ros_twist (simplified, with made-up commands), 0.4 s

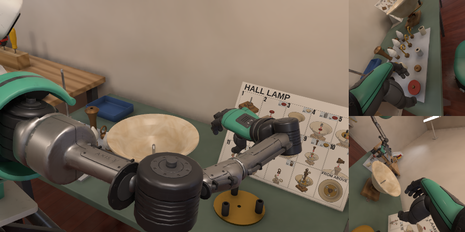R 490 -339 995, 34 47 -82, 0 87 50, 50, tips 15 14 125, 21 79 125, 5 79 125, -13 80 121, -27 81 110. L 286 405 779, 0 0 -100, -74 67 0, 60, tips 15 -9 125, 23 -84 125, 6 -84 125, -10 -41 66, -21 -39 59. Base. Camera -200 -813 1504, 64 61 -47, 69 -72 1

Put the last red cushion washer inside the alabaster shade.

right_twist: {linear: {x: 0.000, y: 0.000, z: 0.000}, angular: {x: 0.00, y: 0.00, z: 0.00}}
right_gripper: {position: 0.050}
right_thumb: {thumb_x: 0.000, thumb_y: 0.000, thumb_z: 0.000}
right_index: {index_x: 0.000, index_y: 0.000, index_z: 0.000}
right_middle: {middle_x: 0.000, middle_y: 0.000, middle_z: 0.000}
right_ring: {ring_x: 0.000, ring_y: 0.000, ring_z: 0.000}
right_little: {little_x: 0.000, little_y: 0.000, little_z: 0.000}
left_twist: {linear: {x: -0.001, y: 0.003, z: -0.003}, angular: {x: 0.00, y: 0.00, z: 0.00}}
left_gripper: {position: 0.059}
left_thumb: {thumb_x: 0.000, thumb_y: 0.000, thumb_z: 0.000}
left_index: {index_x: 0.000, index_y: 0.000, index_z: 0.000}
left_middle: {middle_x: 0.000, middle_y: 0.000, middle_z: 0.000}
left_ring: {ring_x: 0.000, ring_y: 0.000, ring_z: 0.000}
left_little: {little_x: 0.000, little_y: 0.000, little_z: 0.000}
cmd_vel: {linear: {x: 0.000, y: 0.000}, angular: {z: 0.000}}
